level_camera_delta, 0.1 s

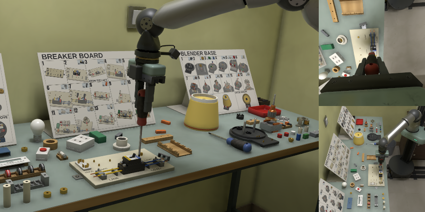R -18 304 1082, -1 100 -1, 62 0 -79, 31. Camera 500, 2 27 96, 100 -9 0

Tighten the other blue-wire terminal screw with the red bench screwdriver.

R500502500501522499469
